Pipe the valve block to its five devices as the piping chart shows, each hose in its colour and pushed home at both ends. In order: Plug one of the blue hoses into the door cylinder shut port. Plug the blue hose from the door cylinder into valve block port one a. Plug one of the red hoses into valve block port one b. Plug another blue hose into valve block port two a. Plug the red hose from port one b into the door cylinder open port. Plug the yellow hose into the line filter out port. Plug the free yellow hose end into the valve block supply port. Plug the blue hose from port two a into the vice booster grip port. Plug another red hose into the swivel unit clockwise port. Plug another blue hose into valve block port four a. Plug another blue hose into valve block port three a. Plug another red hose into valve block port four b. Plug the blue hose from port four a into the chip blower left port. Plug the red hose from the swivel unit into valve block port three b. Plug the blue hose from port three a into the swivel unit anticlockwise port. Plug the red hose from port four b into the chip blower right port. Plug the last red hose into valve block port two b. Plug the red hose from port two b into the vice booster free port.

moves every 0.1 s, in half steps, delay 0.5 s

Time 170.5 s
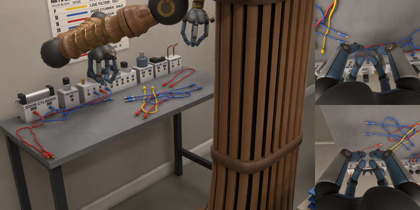C524 R543634755485599501401485503020t500480679i520500679m500520679r480500679e650599734 L434657694498600502480501402033t500526679i526500679m500474679r473500679e409593591

R512532489494500507500t500506499i493500499m500493499r507500499 L571512576506524502500e543494578
R509522492494500505500t500507499 L568510573506522500500e545496572
R508516494497500503500t500510495i486500492m500485492r514500492 L563510567508522500500e544498561
Rt500520488i471500481m500471481r529500481 L556508558508520500500e542498554
Rt500528480i460500469m500460469r540500469 L546504547506516500500e538498547
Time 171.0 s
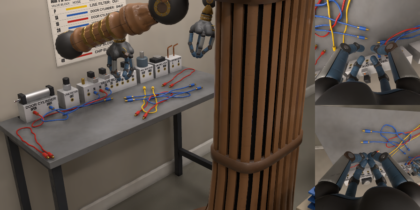C524 R548649751475596491403475503007t500486680i513500680m500513680r487500680e662604723 L452661716497600507457505410033t500526679i526500679m500474679r473500679e417593613

Rt500530478i457500465m500456464r543500465 L533502535504510499500e529498534
Rm500457465 L522502523504508499500
Rt500529479 L512500510
hold
hold
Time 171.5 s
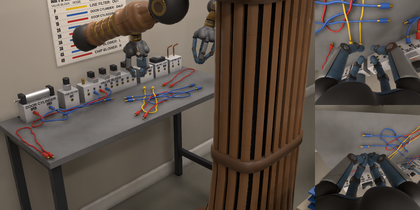C524 R551655750471595487404471504001t500490680i510500681m500510681r490500681e664609717 L470664736498599512439508421033t500526679i526500679m500474679r473500679e429591632

hold
hold
hold
R499498498
hold
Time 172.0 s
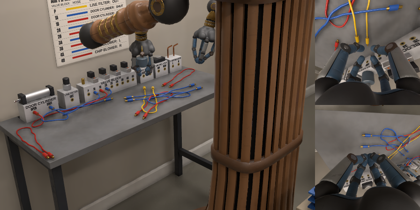C524 R551655749471595487404472504000t500491679i509500680m500510680r491500680e664608717 L476665743499599514434510426033t500526679i526500679m500474679r473500679e434590637

R499498496
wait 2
L500518492496498501500
L502540488490498499500
L503558484486498498500
L501568482485496500500
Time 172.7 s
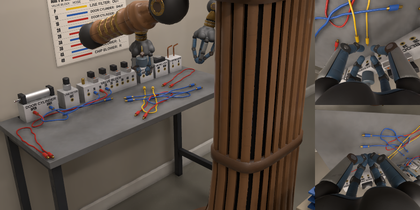C524 R550655749471595487404472504000t500491679i509500680m500510680r491500680e664608717 L476665742499599514434510426033t500526679i526500679m500474679r473500679e434591637

L503568484487496500500e530520517
L503560489492498500500e527516514
L502544492
L502528494500500500500
L499514496
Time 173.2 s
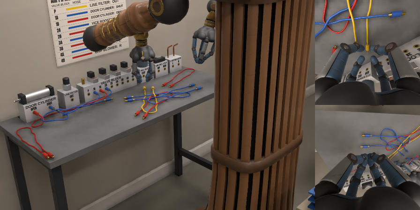C524 R550655749471595487404472504000t500491679i509500680m500510680r491500680e664608717 L476675740500600506435504424033t500526679i526500679m500474679r473500679e437594639

hold
hold
hold
Lt500495500i495500500m500505500r505500500
hold
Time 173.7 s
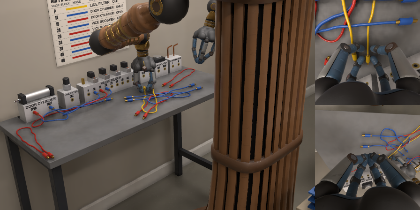C524 R551655749471595487404472504000t500491679i509500680m500510680r491500680e664608717 L477687738500600500436500423033t500526679i526500679m500474679r474500679e442598641

Lt500495500i495500500m500505500r505500500
Lt500496500i495500500m500505500r505500500
Lt500496500i495500500m500499500r499500500
Lt500495500i495500500m500499500r499499500
Lt500496500i495500500
Lt500496500i496500500
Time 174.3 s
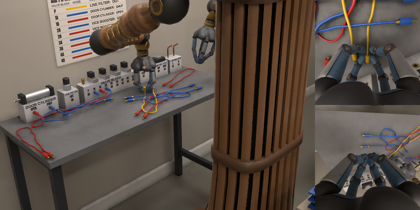C524 R550655749471595487404472504000t500491679i509500680m500510680r491500680e664608717 L477687738500600500436500423023t500521679i521500679m500478679r478500679e442599641

Lt500496500i495500500
Lt500495500i495501500
Lt500495500i499501500
Lt500493499i500501499
Lt500493496i490501495m500508496r508500496
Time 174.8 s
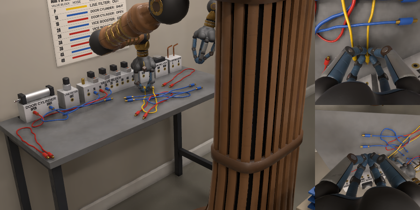C524 R550655749471595487404472504000t500491679i509500680m500510680r491500680e664608717 L477687738500600500436500423018t500515679i515499679m500478679r478500679e442599641

Lt500484489i474503485m499523487r523500487
L502502499t500475482i462503473m499536476r534500477
L501490498t500474482i461503471m498534477r531499479
L501474498i463503472m497525482r524498483
L501458498t500479486i468503478m497519487r518498488
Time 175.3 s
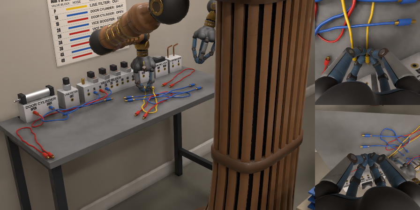C524 R550655749471595487404472504000t500491679i509500680m500510680r491500680e664608717 L476687738500600500436499423014t500511680i514497679m501477679r478500679e442598641

L501456498t500485490i476503485m497512493r511498493
L501460498t500487492i479502488m497508495r507498496
L501474498
L501488498
hold
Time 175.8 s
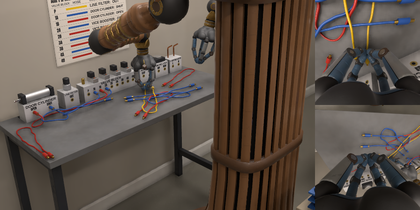C524 R550655749471595487404472504000t500491679i509500680m500510680r491500680e664608717 L477684738500600500436500423001t500510679i512497679m503489674r490502673e442598641

hold
hold
hold
hold
R483504488 L496498493500498500500e498494501
